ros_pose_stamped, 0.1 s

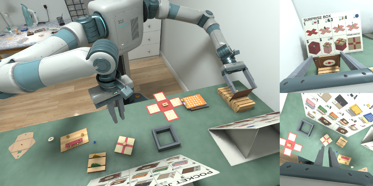R 513 -407 259, 1 -2 -100, -21 -98 2, 18. L 788 259 119, 79 -46 -41, -50 -87 0, 119. Base. Camera 804 -549 707, -52 46 -72, 70 71 -4
right_pose: {position: {x: 0.5131, y: -0.4068, z: 0.2594}, orientation: {x: 0.994, y: -0.107, z: 0.004, w: 0.011}}
right_gripper: {position: 0.0182}
left_pose: {position: {x: 0.7881, y: 0.2587, z: 0.1192}, orientation: {x: 0.810, y: -0.217, z: 0.527, w: 0.140}}
left_gripper: {position: 0.1192}
base: {forward: 0.0000, left: 0.0000, turn_left: 0.000}

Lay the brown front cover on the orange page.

right_pose: {position: {x: 0.5129, y: -0.4068, z: 0.2595}, orientation: {x: 0.994, y: -0.107, z: 0.005, w: 0.011}}
left_pose: {position: {x: 0.7900, y: 0.2551, z: 0.1464}, orientation: {x: 0.816, y: -0.220, z: 0.517, w: 0.135}}
left_gripper: {position: 0.1150}
